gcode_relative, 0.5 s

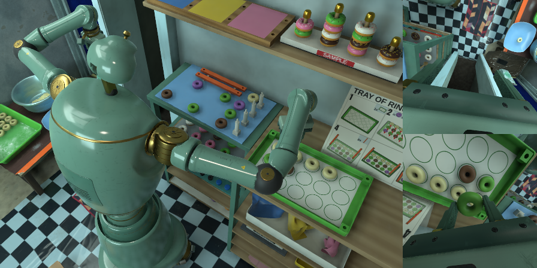R 440 -524 137, 0 1 -100, -61 79 1, 53. L 407 420 169, 0 0 -100, 1 100 0, 110. Base. Camera -355 -700 1105, 51 38 -77, 56 -83 -3

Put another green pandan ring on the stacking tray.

T1 G91 G1 X-34.9 Y-85.7 Z-44.8 A-0.3 B-0.1 C0.6 S47.6
